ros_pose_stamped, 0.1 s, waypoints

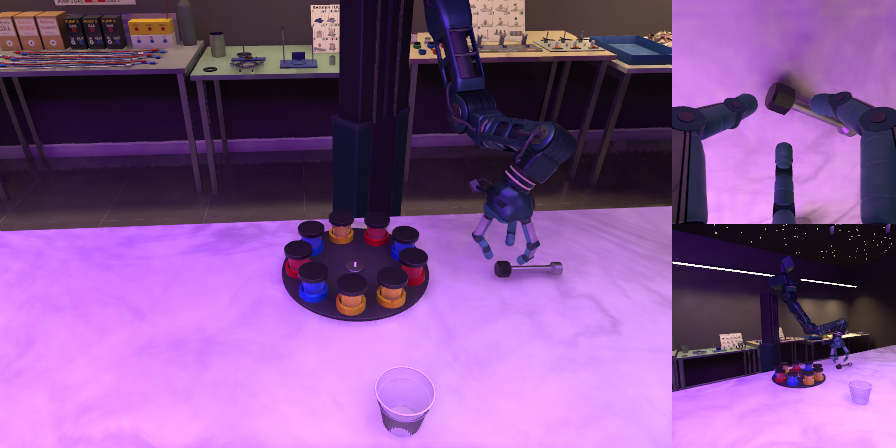R 485 -224 69, 9 10 -99, 62 77 14, 56, tips 0 -36 153, 31 18 153, -31 18 152. Base. Camera 855 -1058 671, -62 57 -54, 68 73 0
pose: {position: {x: 0.4853, y: -0.2235, z: 0.0695}, orientation: {x: 0.334, y: 0.940, z: 0.064, w: 0.025}}
gripper: {position: 0.0559}
thumb: {thumb_x: 0.0000, thumb_y: -0.0363, thumb_z: 0.1529}
index: {index_x: 0.0314, index_y: 0.0181, index_z: 0.1526}
middle: {middle_x: -0.0314, middle_y: 0.0181, middle_z: 0.1523}
base: {forward: 0.0000, left: 0.0000, turn_left: 0.000}

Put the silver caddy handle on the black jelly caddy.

pose: {position: {x: 0.4853, y: -0.2235, z: 0.0445}, orientation: {x: 0.334, y: 0.940, z: 0.066, w: 0.030}}
gripper: {position: 0.0560}
thumb: {thumb_x: 0.0000, thumb_y: -0.0364, thumb_z: 0.1529}
index: {index_x: 0.0316, index_y: 0.0179, index_z: 0.1525}
middle: {middle_x: -0.0316, middle_y: 0.0179, middle_z: 0.1522}
base: {forward: 0.0006, left: 0.0000, turn_left: 0.000}
